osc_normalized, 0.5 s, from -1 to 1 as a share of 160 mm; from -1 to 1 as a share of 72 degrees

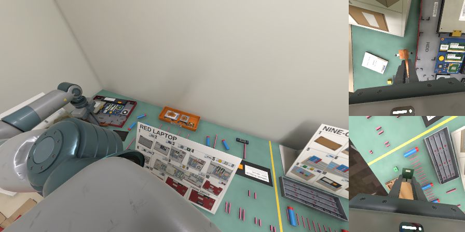R 402 -412 94, 0 0 -100, 95 -31 0, 32. L 140 728 62, 0 0 -100, 78 62 0, 9. Base. Head 40 49. Camera 110 51 659, 51 43 -75, 64 -76 0

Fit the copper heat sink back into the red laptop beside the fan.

[0.002, 0.002, 0.000, 0.000, 0.000, 0.000, 1.00, 0.717, 0.144, 0.009, -0.001, 0.002, -0.091, 1.00, 0.000, 0.000, 0.000, 0.000, 0.000]
